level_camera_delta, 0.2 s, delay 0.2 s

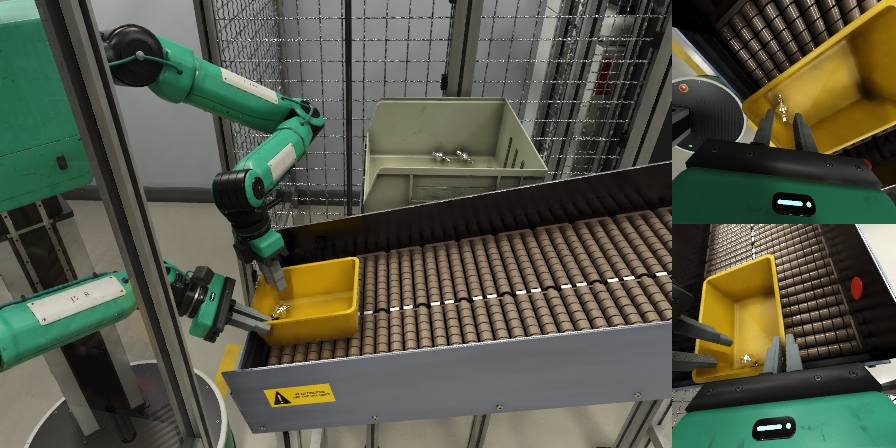R -146 653 637, 85 52 4, -4 14 -99, 7. L -134 638 739, 23 97 -3, 63 -17 -76, 28. Camera 1568, -1 56 83, 100 2 0

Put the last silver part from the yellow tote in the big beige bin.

R499500500500500500493 L505524504498489500491
